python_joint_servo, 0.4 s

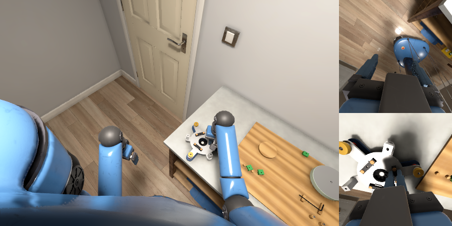R joints -18 12 92 0 -104 14, 489 -83 57, 0 0 -100, 7 -100 0, 11. L joints 21 -23 137 0 -114 -21, 264 287 110, 0 0 -100, 0 -100 0, 94. Torso joints 783. Base. Camera 97 22 836, 53 17 -83, 31 -95 0
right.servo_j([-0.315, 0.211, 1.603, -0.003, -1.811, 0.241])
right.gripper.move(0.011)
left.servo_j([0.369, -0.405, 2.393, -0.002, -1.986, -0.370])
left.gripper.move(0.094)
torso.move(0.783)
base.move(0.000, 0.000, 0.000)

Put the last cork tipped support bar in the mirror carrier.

right.servo_j([-0.314, 0.211, 1.593, -0.003, -1.801, 0.241])
right.gripper.move(0.023)
left.servo_j([0.368, -0.404, 2.392, -0.002, -1.987, -0.369])
